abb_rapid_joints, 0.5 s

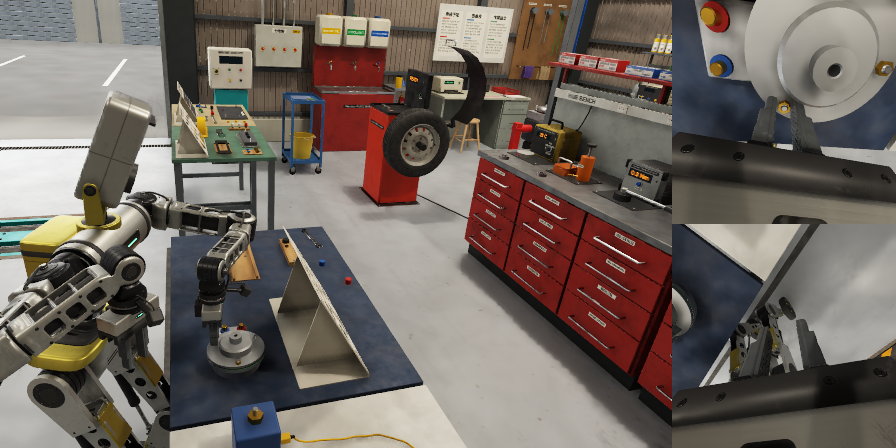R joints 108 87 -75 132 -66 114 -110, 263 -332 231, 0 0 -100, -35 -94 0, 29. L joints 82 7 -87 103 83 -94 108, 336 -51 69, 0 0 -100, 21 -98 0, 18. Torso joints 398. Base. Camera 657 -1073 886, -2 91 -41, 100 5 6
T_ROB_R: MoveAbsJ [108.4,87.3,-75.3,131.6,-66.0,113.6,-110.4], vmax, fine, tool0;
T_ROB_R: g_MoveTo 29.5;
T_ROB_L: MoveAbsJ [82.0,6.8,-87.1,103.0,82.8,-93.6,107.6], vmax, fine, tool0;
T_ROB_L: g_MoveTo 18.4;
Set_torso [398.5];
Set_base [0.0,0.0,0.0];

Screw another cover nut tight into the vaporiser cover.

T_ROB_L: MoveAbsJ [81.7,6.8,-86.7,103.0,82.5,-93.9,114.6], vmax, fine, tool0;
T_ROB_L: g_MoveTo 9.4;
Set_base [-0.1,0.0,0.0];
